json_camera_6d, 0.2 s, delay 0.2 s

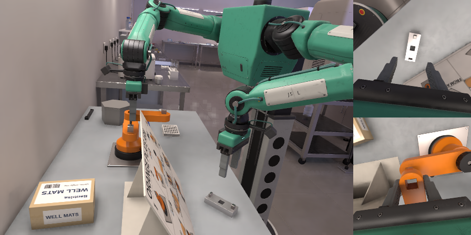R -148 -10 846, -9 94 34, -15 -35 93, 45. L 154 150 740, -9 94 34, -63 21 -75, 61. Base. Camera 515, 9 -94 -34
{"right": {"position": [-0.148, -0.010, 0.846], "rotation": [-0.985, -0.036, -0.169, -0.146, -0.349, 0.926], "gripper": 0.045}, "left": {"position": [0.154, 0.150, 0.740], "rotation": [0.773, 0.281, -0.568, -0.627, 0.211, -0.750], "gripper": 0.061}, "base": [0.000, 0.000, 0.000]}

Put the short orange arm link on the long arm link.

{"right": {"position": [-0.151, 0.007, 0.848], "rotation": [-0.985, -0.036, -0.169, -0.147, -0.348, 0.926], "gripper": 0.036}, "left": {"position": [0.154, 0.150, 0.740], "rotation": [0.773, 0.282, -0.568, -0.627, 0.209, -0.750], "gripper": 0.061}, "base": [0.000, 0.000, 0.000]}
